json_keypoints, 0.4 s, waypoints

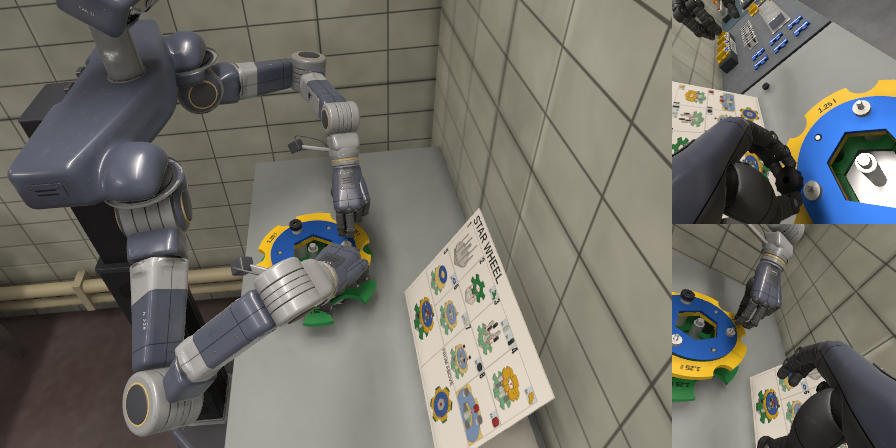R 375 -299 313, 9 18 -98, 46 86 21, 63, tips 15 8 124, 24 85 125, 6 86 125, -10 40 66, -22 39 59. L 395 -42 210, 0 1 -100, -5 100 1, 21, tips 15 -29 124, 23 -65 125, 5 -64 125, -10 -42 56, -22 -42 51. Base. Camera 396 -831 974, -2 72 -69, 100 -4 -7
{"right": {"points": [364.0, -321.1, 430.6, 356.3, -334.7, 304.7, 394.3, -263.2, 321.8], "thumb": [14.9, 7.6, 124.1], "index": [24.1, 85.3, 125.3], "middle": [6.0, 85.5, 124.9], "ring": [-10.3, 40.5, 66.4], "little": [-21.6, 38.8, 59.2]}, "left": {"points": [394.8, -42.5, 330.4, 393.5, -21.5, 210.5, 395.7, -62.2, 210.3], "thumb": [15.2, -28.7, 124.1], "index": [23.5, -65.2, 125.4], "middle": [5.4, -63.7, 124.9], "ring": [-10.4, -41.9, 56.2], "little": [-21.9, -41.6, 50.9]}, "base": [0.0, 0.0, 0.000]}

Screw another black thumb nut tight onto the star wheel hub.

{"right": {"points": [363.8, -319.7, 431.2, 355.9, -333.7, 305.2, 394.2, -261.7, 322.4], "thumb": [14.9, 7.7, 124.2], "index": [24.7, 85.9, 125.2], "little": [-21.3, 38.8, 59.2]}, "left": {"points": [394.2, -44.0, 319.5, 394.1, -30.7, 199.5, 395.4, -56.8, 199.5], "thumb": [17.3, -49.7, 116.9], "index": [21.8, -53.5, 122.1], "middle": [5.3, -53.4, 120.9], "ring": [-10.6, -42.2, 56.0], "little": [-21.3, -40.8, 51.5]}, "base": [0.0, 0.1, 0.000]}
